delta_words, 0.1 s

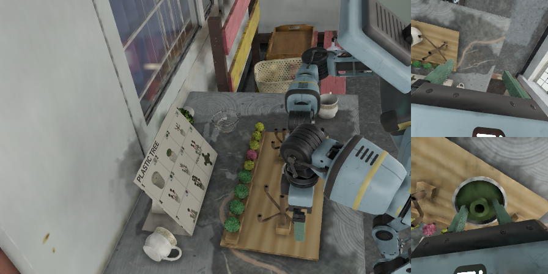R 183 1042 1034, 0 100 0, 42 0 -91, 56. L 113 756 601, 0 100 0, -27 0 -96, 110. Base. Camera 1164, -9 63 77, 99 14 0

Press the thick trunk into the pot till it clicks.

R up 10 L right 0
